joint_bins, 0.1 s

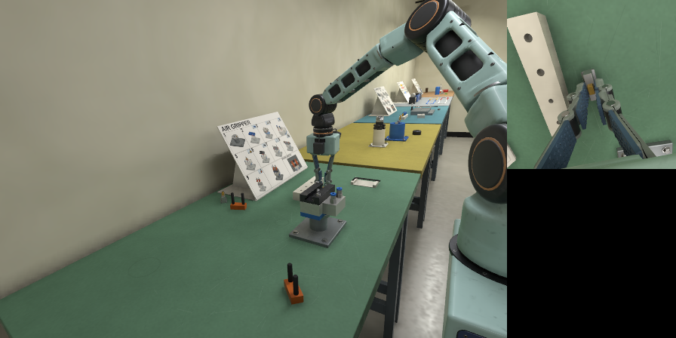R joints 65 50 40 85 -35 58 70, 470 -359 41, 0 0 -100, -100 -7 0, 13. Torso joints 357. Base. Camera 115 488 400, 58 -76 -30, -80 -59 -8

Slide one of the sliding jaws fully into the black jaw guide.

129 124 129 127 131 131 126 0 128 128 128 128
